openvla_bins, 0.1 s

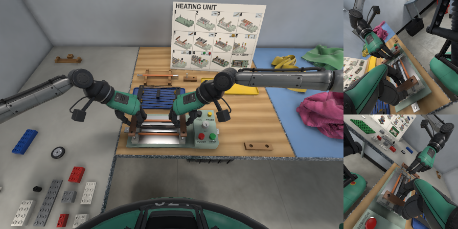R 39 30 563, 0 57 82, -100 0 1, 17, tips 15 29 125, 24 61 126, 7 62 125, -10 42 56, -22 41 51. L -137 30 563, 0 57 82, -100 -1 1, 17, tips 15 -30 124, 23 -61 125, 6 -61 125, -10 -41 57, -21 -41 52. Base. Head 0 52. Camera 1363, 0 -57 -82

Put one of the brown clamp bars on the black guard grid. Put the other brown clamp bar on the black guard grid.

128 128 128 128 128 128 6 128 128 128 128 128 128 128 128 128 128 128 128 128 128 128 128 128 128 128 128 128 6 128 131 129 128 127 128 128 126 128 128 128 128 128 128 128 128 128 128 128 128
